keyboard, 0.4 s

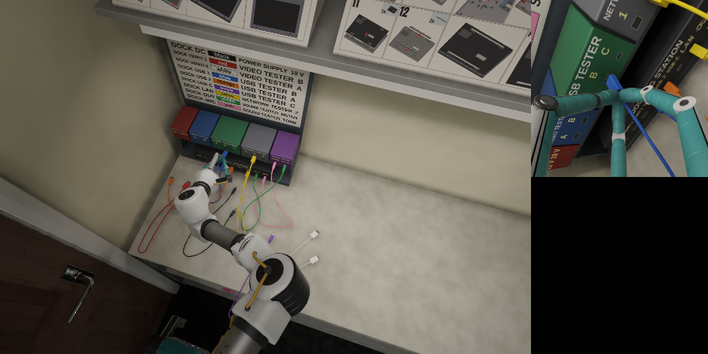R -153 936 563, 16 53 83, -20 84 -50, 0, tips 0 -6 200, 5 2 201, -5 2 201. Base. Camera 1097, 1 88 47, 100 -1 0

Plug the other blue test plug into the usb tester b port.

> d1 f4 w3 i1 q6 j7
